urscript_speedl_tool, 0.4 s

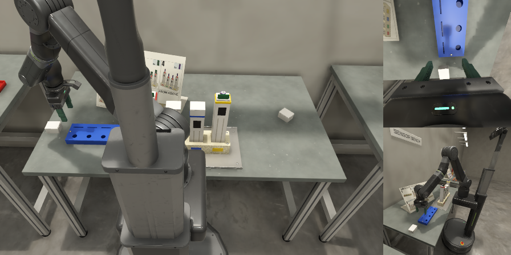R -508 796 854, 2 100 0, 2 0 -100, 73. Base. Camera 926, 1 72 70, 100 -2 0

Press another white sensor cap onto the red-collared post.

speedl(in_tool([-0.194, -0.032, 0.134, -0.01, -0.02, -0.03]), a=5)
rq_move(85)
set_base([0.000, 0.000, 0.000])
